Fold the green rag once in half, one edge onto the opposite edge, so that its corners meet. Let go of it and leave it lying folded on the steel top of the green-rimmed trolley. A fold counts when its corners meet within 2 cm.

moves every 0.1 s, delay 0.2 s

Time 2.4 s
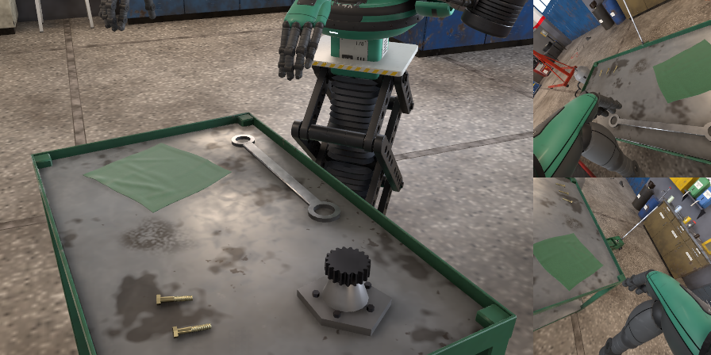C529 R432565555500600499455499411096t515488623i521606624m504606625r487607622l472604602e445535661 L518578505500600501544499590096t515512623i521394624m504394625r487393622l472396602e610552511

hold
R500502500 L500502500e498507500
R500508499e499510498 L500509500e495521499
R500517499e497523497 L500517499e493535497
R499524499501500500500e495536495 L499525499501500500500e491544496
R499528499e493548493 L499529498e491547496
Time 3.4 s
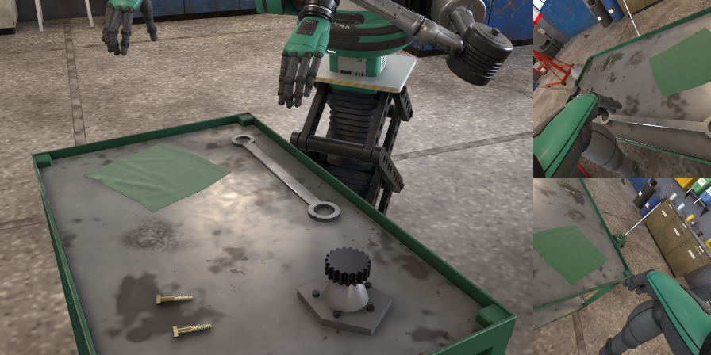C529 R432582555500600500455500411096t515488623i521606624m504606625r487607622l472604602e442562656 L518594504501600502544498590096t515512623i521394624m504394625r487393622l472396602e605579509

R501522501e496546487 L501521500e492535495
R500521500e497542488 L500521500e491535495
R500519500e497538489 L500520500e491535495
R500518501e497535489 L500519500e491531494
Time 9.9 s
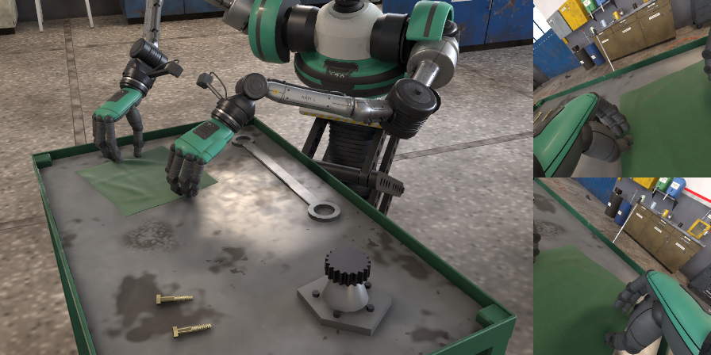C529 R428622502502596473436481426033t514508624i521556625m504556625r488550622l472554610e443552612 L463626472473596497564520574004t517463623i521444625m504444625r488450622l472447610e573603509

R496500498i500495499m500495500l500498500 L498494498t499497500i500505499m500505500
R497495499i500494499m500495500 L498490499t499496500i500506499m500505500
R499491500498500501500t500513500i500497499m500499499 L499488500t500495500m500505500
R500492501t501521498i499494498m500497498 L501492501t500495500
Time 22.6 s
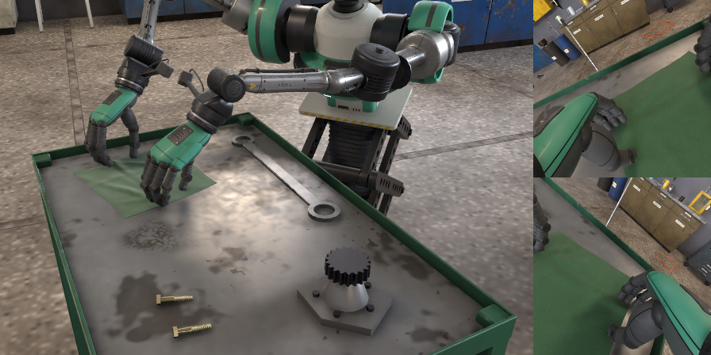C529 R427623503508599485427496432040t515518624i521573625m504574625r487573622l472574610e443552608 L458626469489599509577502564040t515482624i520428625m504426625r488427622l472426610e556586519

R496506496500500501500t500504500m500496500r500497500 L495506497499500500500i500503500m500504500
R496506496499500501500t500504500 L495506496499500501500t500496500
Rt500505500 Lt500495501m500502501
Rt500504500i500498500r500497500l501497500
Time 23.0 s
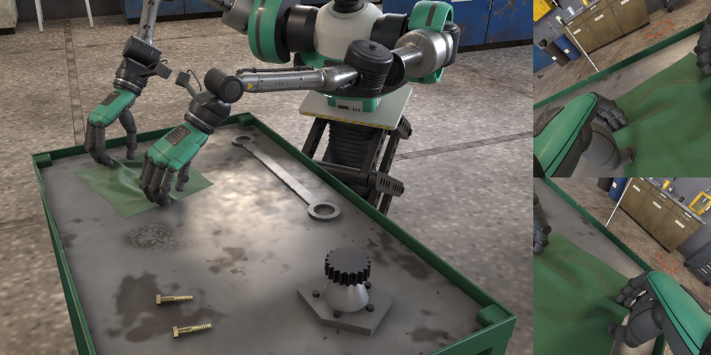C529 R426623502507599485427495432033t515521624i521568625m505569625r487569621l472571610e443552607 L456626468489599508577503564034t515480624i521431625m504431625r488431622l472429610e553585522

Rt500513497i500493498m500497499r500494500l501494500 Lt500498500i500499501m500499501r500502500l500502500
Rt501522494i500488497m500494499r500494500 Lt500488497i500506499m500503499r500507500l500507500
R498506499t501522494i500488497m500494499r500496500l500496499 Lt501479494i500511497m500506498
Rt501511497i500493499m500496500r500497500l500496499 Lt501481495
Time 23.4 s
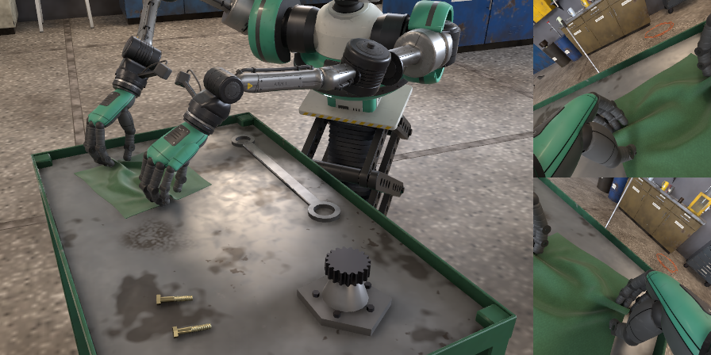C529 R426624502507599484427494432015t516534622i521561624m505565624r487564621l473566610e443552607 L456626468489599509577503564029t516476624i521432625m504432625r488433622l472432610e552585522

Rt500499501i500499500r500496500l500496500 Lt501491498i500505499r500503500l500502500
Rt499495502i500500501r500495501l500496500 L500505500t499514504i500491503m500494502r500495500l500494500
Rt499493503m499500501l500496500 Lm500492503
Rt499493502i500502501 Lm500491503r500493500
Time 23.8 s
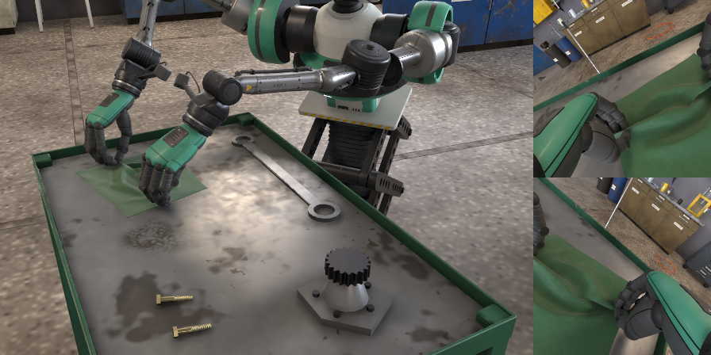C529 R425624501506599484427494432004t516540621i521557624m505561623r487559622l473561609e443552607 L456626467488599508577504564014t516466622i521436625m504436623r488436621l472433610e552585522

Rt500495502r500497500l500498500 Lt499508502m500492503
Rt500496501i500501501m500500501 Lt499507501r500499500
Rt500497501i500501501l500499500 Lt499507501
Rt500497501 Lm499495502
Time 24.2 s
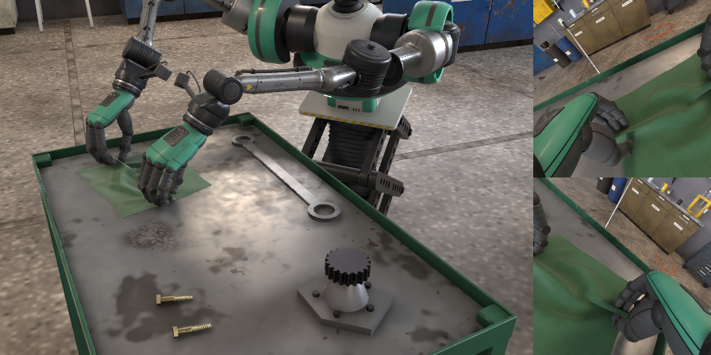C529 R425623502506599484427494432011t515534623i521559625m504561624r487557622l473558609e443552607 L456626467488599508577504564026t516473624i521432626m504431625r488431622l472430610e553585522

Rr500499500l500499500 Lt499505501m499496502
Rt500499501i500499500m500500501 Lt499502501i500503500m500499501r500502500l500503500
R499506499t500507498i500495498m500498500r500499500 Lt500497500i500506499m500504500r500505500l500505500
R498506498500500500500t501516495i499491497m500495499r500499500 L498507498500500500500t500496500i500506500m500505500l500505500
R498506497499500501500t502521492i499488496m500494499r500499500l500499500 L496507497499500501500t500496500i500505500m500505500r500505500l500506500
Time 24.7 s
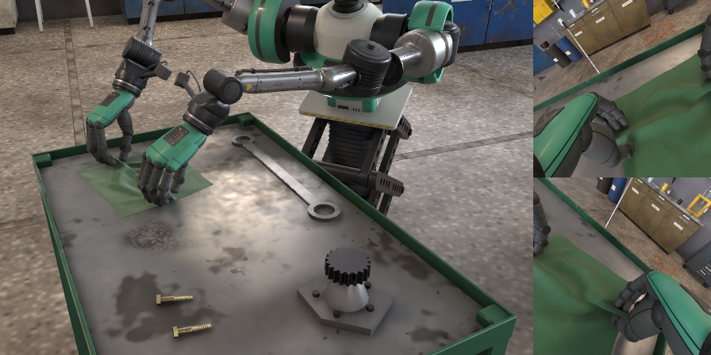C529 R425623502506599484427494432011t516533623i521558625m504560624r487556622l472557609e443552607 L456626467488599508577504564027t515475624i521434626m504431625r488432622l472431610e552585522

R498505497498500502500m500496499 L495506497498500502500t499496500i500504500m500505500r500505500l500506500
R498505497497500503500t502515494i500490497m500497500r500500501l500498500 L496506497498500503500t499497500i500506500m500505500r500505500l500506500
R497505497497500503500t502516493i500489496m500497499r500500501l500498500e496505501 L496506496498500503500t499497500i500505500m500505500r500505500l500507500e510503492
R497504496496500503500m500497500r500500501l500497500e495508503 L496506496497500504500t500497500i500505500m500505500r500505500l500507499e511502490
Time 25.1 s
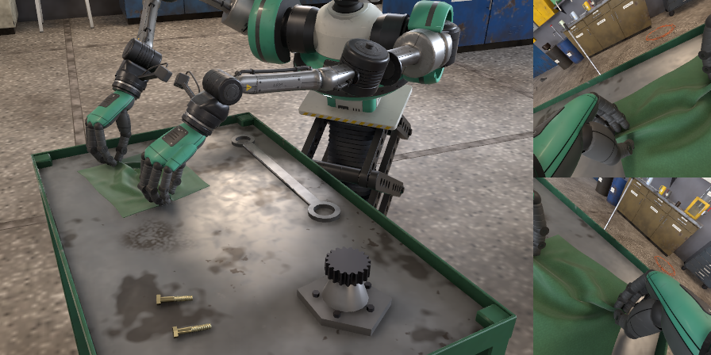C529 R425624501504598482427490432000t515541621i520554624m504554623r488552620l472556609e444552607 L455626467486599506577507563015t516470624i521440625m504438625r488439622l472439610e553586521

R496505497496500504500t502517493i499488496m500496500r500500501e495508503 L496506497496500504500t499498501i500506500m500505500r500505500l501507499e512503490
R497504497496500503500e497505502 L497506498497500503500t499498501i500506500m500505500r500505500l501506500e510504492
R498505499498500502500r499500501l500499500e498503502 Lt499498501i500506499m500505500r500505500
Rt503518492i498487495m501496499r499499501l500498500 L499507499500500501500t499497500i500506498m500505500r500505500l500503500
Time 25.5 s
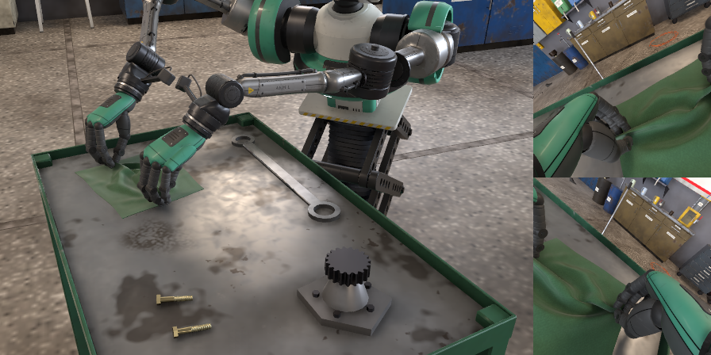C529 R424624499497597476428482433000t515542622i521553625m504553623r488550621l472553609e442554608 L453626466480598501576515563002t516464624i521448626m504445625r488446622l472448609e557586518

R498505499t503519492m501495499r500498500 Lt499496500m500505500r500505500
R499504499 L499505499t499500500i500502499m500505500r500504500
R499502500i500486494m500495498l500499500 L499503499499500500500t499496499i499505499m500501500
R499497500500501500500t503520491l500499500 L499499499499500501500t501486495i499511496m500503498
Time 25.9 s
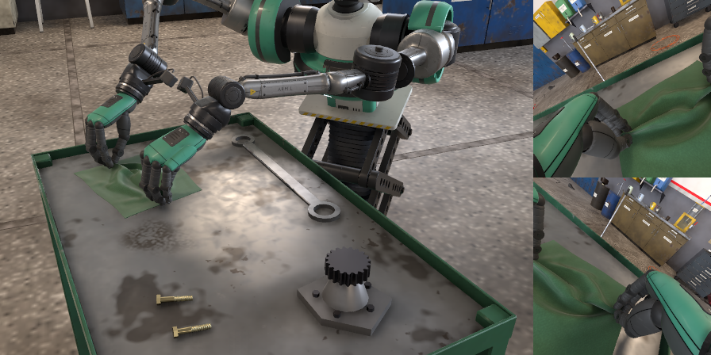C529 R423623499496597475428480433000t515542622i520553625m504552624r488549621l472551609e442554608 L453626466479598501576516563000t516462625i522448626m504450625r488451622l472451609e557586517

R499493500499501500500 L500494499498500502500t502476491i498515494m501505497
R500489500499500501500t503517493i499487495 L501490500498500503500t502473489i498517493m501506497
R500488501t502510497i499491497m500497500 L501488502498500503500t502473488
R501492501t501506499i500493498m500498500 Lt503473488
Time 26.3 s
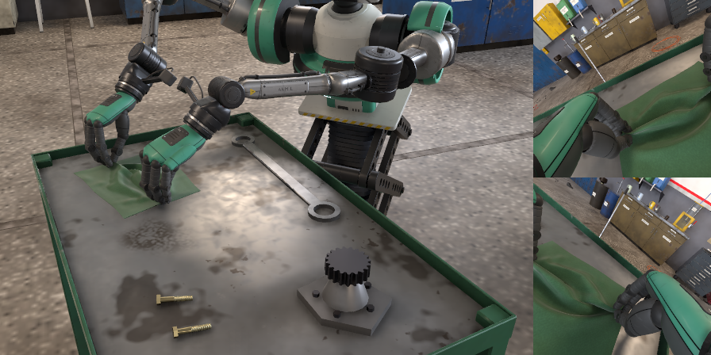C529 R423621499496597475428480434000t515542622i521553625m504553624r488548621l472550609e442553609 L453624465477597498576519562000t515462625i520449626m505452625r488453622l472451609e560586515

R500497500t501507498r500499501l500499500 L501498500
Rt501508497i500492497m501497499
L500500500
hold
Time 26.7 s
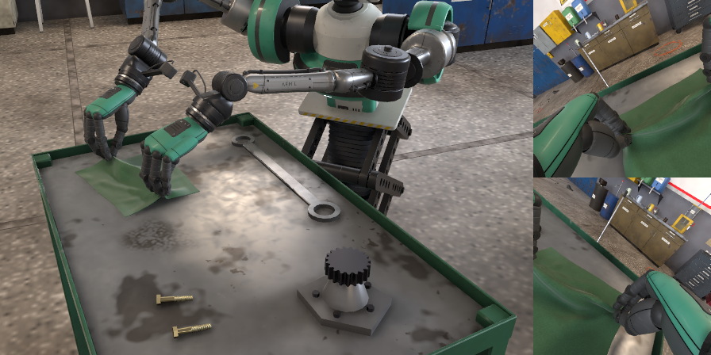C529 R423619499496597475428479434000t515541623i522553626m504552625r488548622l472550609e442553610 L453622465476597498575521562000t515462625i519449626m505452625r488453622l472451609e562585514

hold
R500502500501500498500t501503499i499497499m500502500r499504500l499504501
R500503500503500496500t500492500i499508500m499511500r499511500l499514501
R499504499505500495500t500483501i499515500m500513500r500520501l500521501
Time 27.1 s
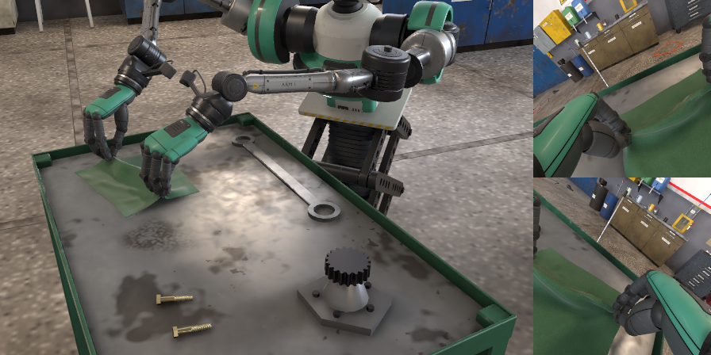C529 R423619499496597475428479434000t515541623i522553626m504552625r488548622l472549609e442553609 L453622465475597498576521562000t515462625i519449626m505452625r488453622l472451609e561585514

R499503499505500495500t500482501i500517499m500514500r500519500l501516500
R501501501504500496500t500488501i500512500m500510500l501508499
R504500503i500505500r500506499l501505499
R505499504501500499500t500499500
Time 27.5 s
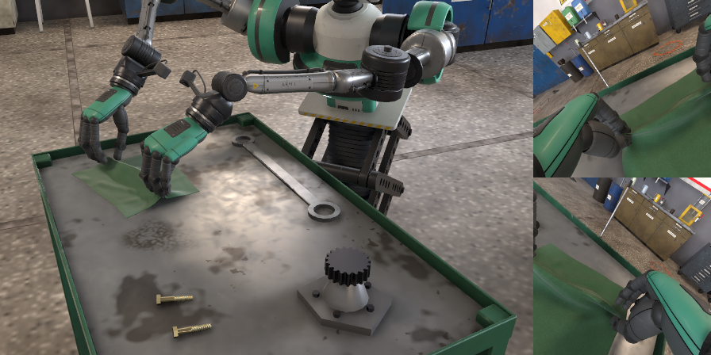C529 R423621499503598481427489432031t515524624i521570625m504569625r487569622l472570610e443553607 L453622465476597498576520562000t515462625i519449626m505452625r488453622l472451609e561585514

R504499505501500499500
R503499504
R503500503
hold
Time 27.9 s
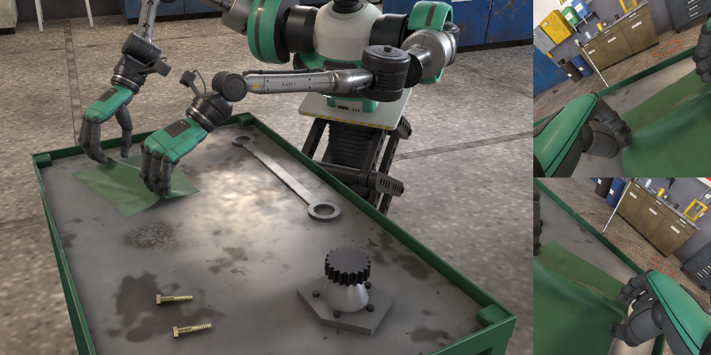C529 R425620500505598482427491432034t515522624i521571625m504571625r487572622l472573609e443553608 L453622465475597498576521562000t515462625i519449626m505452625r488453622l472451609e561585514

hold
hold
R498503498500503500500t500501500i500499500r500497500l500498500
R497506497500506500500t500508499i500496499m500499500
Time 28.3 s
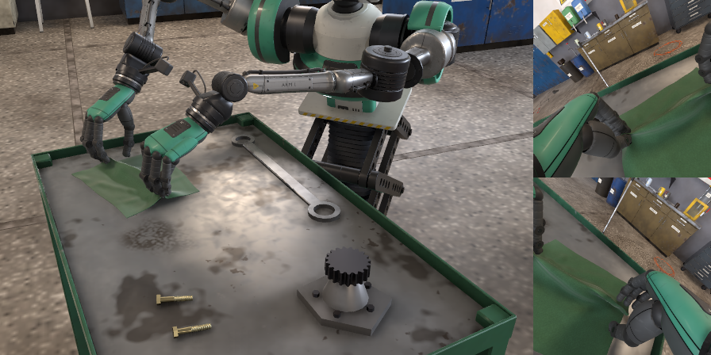C529 R426620501505598482427491432034t515522624i521571625m504571625r487572622l472573609e443552609 L453622465476597498576520562000t515462625i519449626m505452625r488453622l472451609e561585514

R497508498t500502500i500498500m500498500r500498500
R499508499t500505499i500497500l500499500
R500507500t501513497i500493499m500496499r500495500l500495500
R501506501t500500501i500499500m500500501r500498500l500497500
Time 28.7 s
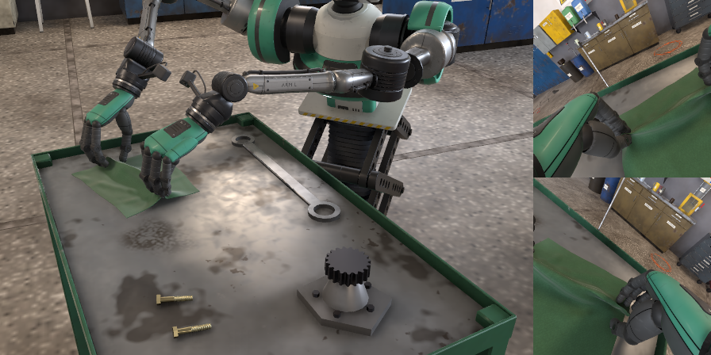C529 R424623500504598482423491436027t515527624i521568625m504569625r487569622l472571609e443553606 L453622465476597498576520562000t515462625i519449626m505452625r488453622l472451609e561585514

Rt500503500i500498500m500498500r500495500l500495500
R500505501t500503499i500497499m500497500r500496500l500496500
Rt500501500i500497499m500498500r500496500l500496500
Rt499498501i500499500
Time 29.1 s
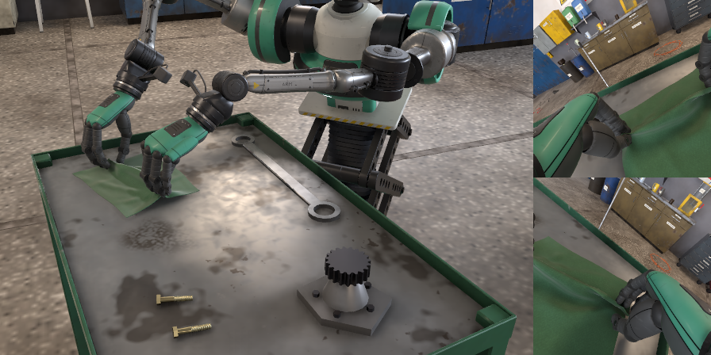C529 R424624500503598482424491436015t516535622i521564625m504567624r487564622l472566609e443553606 L453622466475597498575521562000t515462625i519449626m505452625r488453622l472451609e561585514

Rt499496501i500501501r500498500
Rt499496501i500501501l500499500
Rr500498500
Rt499495502l500499500
R501505501t499500500i500498499m500499500
Rt500509498i500493498m500497500
R501505501500500500500t501517494i500489497m500494499l500499500
R501505501499500501500t502517493i499490497r500499500
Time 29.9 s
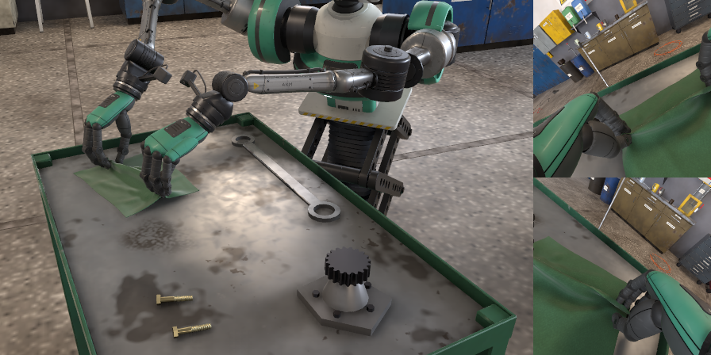C529 R424624500503598482424491436006t516540622i521559624m504563624r487560621l472562609e443553606 L453622466475597498576521562000t515462625i519449626m505452625r488453622l472451609e561585514

R501505501498500502500t501513494i499492497m500495499r500498500l500498500
R501504501498500502500t502511495r500497500l500498500
R501504501497500502500i500491497m500497500l501498500
R501504502497500503500t502512495i500490497m500497499r500497500l501498500
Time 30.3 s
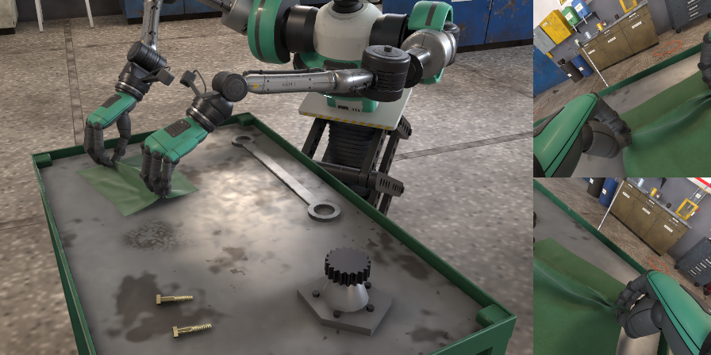C529 R424624500500598480424486436000t515545620i520558624m504559623r487560621l472561609e443553606 L453622466475597498576521562000t515462625i519449626m505452625r488453622l472451609e561585514

R501504502497500502500
R501504501498500501500m500497499r500497500l500498500
Rt502513495i499489496m500496499
R501504501500501500500
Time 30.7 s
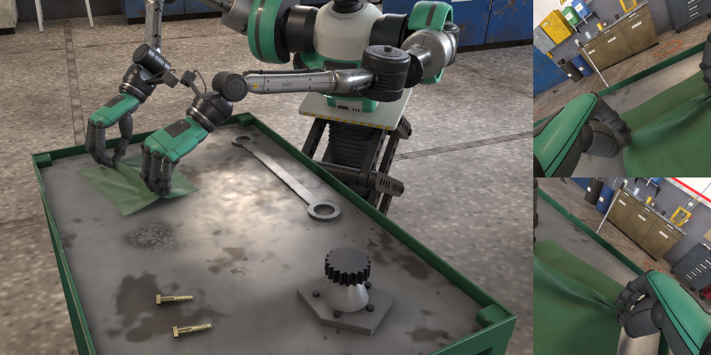C529 R424624500495597475425480437000t515545620i521558624m504558623r487558621l473558609e443553608 L453622466475597498575521562000t515462625i519449626m505452625r488453622l472451609e561585514

R501503501500500500500r500497500l500499500
R501502501t502514494i500488496m500495499l500499500
R500498501500499499500l500499500
R500494501500498499500i499487496r501497500l500499500 L500500500
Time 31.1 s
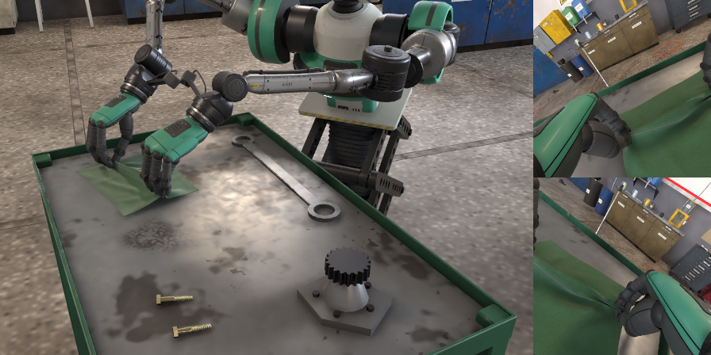C529 R424624500495597475425480437000t515545621i521558625m504558624r487557622l473557609e443553608 L453622465475597498576521562000t515462625i519449626m505452625r488453622l472451609e561585514

R501489500499497500500t502515493i499487495m501495498l500499500
R501487500499497501500t502509497i499490497m501497499r500498500l500498500
R501490500499497501500t501502500i500494498m500499500
R500495500
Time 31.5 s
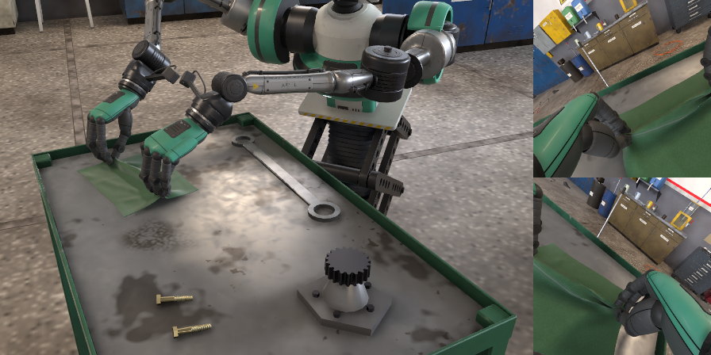C529 R425620500495597475427479435000t515545621i521558625m504557624r488554622l472556609e443552610 L453622465476597498576520562000t515462625i519449626m505452625r488453622l472451609e561585514

Rt501504499i500493498m500498500r500499500l500499500
hold
hold
Ri499493498m500498499r500499500
Rl500499500
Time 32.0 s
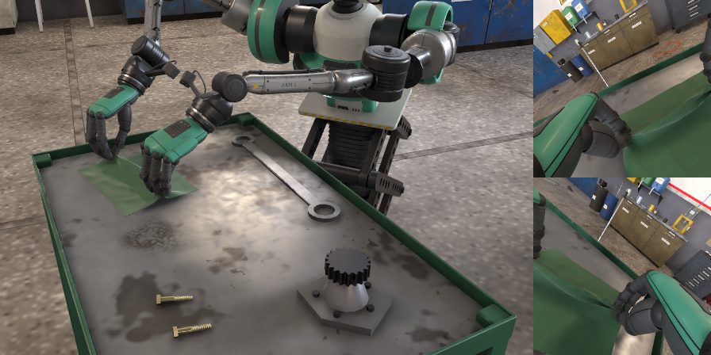C529 R424619500495596474428479434000t515543623i521556626m504556625r487551622l472553609e443552610 L453622465476597498576520562000t515462625i519449626m505452625r488453622l472451609e561585514

Rt501506498
Rm500498499
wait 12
R500492494499496500500 L502492498
R499484487499492500500 L504484495500500501500
R498477480498488500500 L506476492500499503500
R498474476497486499500 L507474492500500503500
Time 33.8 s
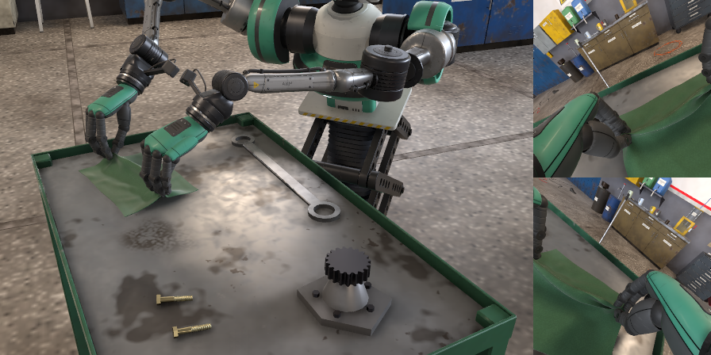C529 R424615496497596473434478429000t515543623i521556626m504556625r487551622l472553609e443552610 L454618464475597498575521562000t515462625i519449626m505452625r488453622l472451609e562584514

R499472475496486499500t501507497i499492497m501497499 L506473492500500503500e506487498
R501473476496486499500t501510497i499491497 L505474493501500504500e505487498
R504475478496487499500t502512495i499490496m500496498 L503474494501500505500
R505477479496487498500t501510496i500491497m500497499 L502476495501500505500
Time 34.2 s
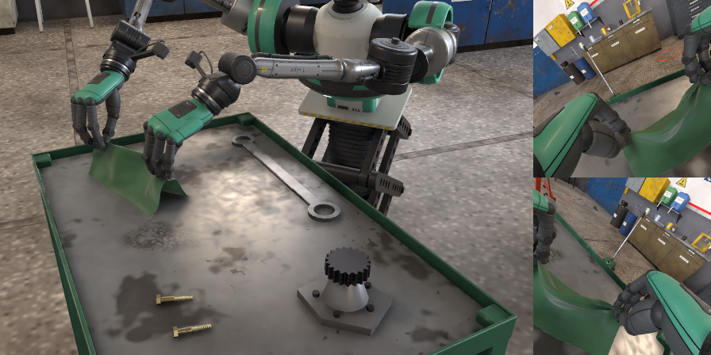C529 R424606487504595469447476419000t515543623i521556626m504556625r487551622l472553609e443553606 L456608461470596498574524563000t515462625i519449626m505452625r488453622l472451609e564579513

R505479481496488498500t501508497i500492497r500499500 L501479496501500504500
R503483484496490498500t501510497i500491497 L501483497501500503500
R502489491t501508497i499492497 L501490499
Rt501507498l500499500 L501495500500500501500
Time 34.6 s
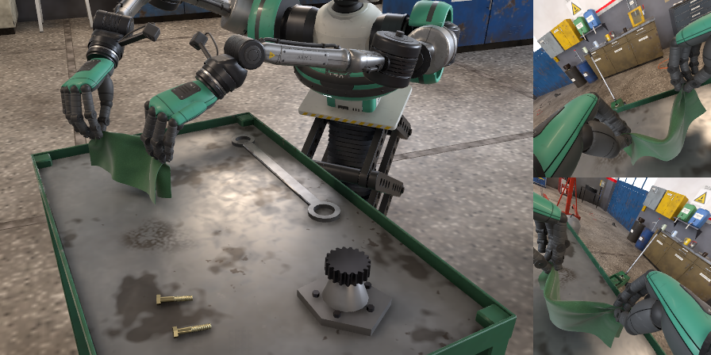C529 R427596479512593465461472412000t515544623i522556626m504556625r487551622l472553609e442558601 L456599459465594500572528563000t515462625i519449626m505452625r488453622l472451609e565577513

Rr500499500
L500499500
R500500500
hold
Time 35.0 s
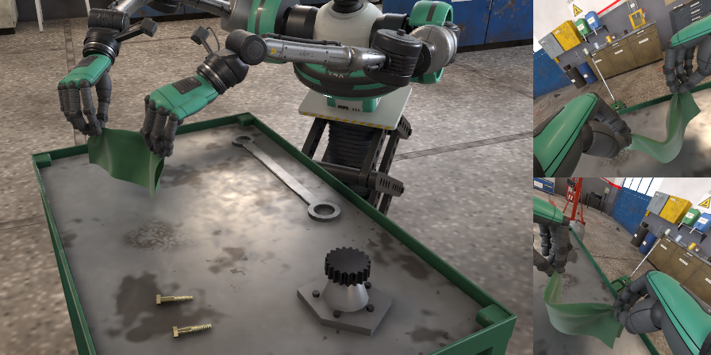C529 R427596478512593465461472412000t515544623i521556626m504556625r487550622l472552609e442558600 L456598459464593500572528563000t515462625i519449626m505452625r488453622l472451609e565577513

hold
hold
hold
hold
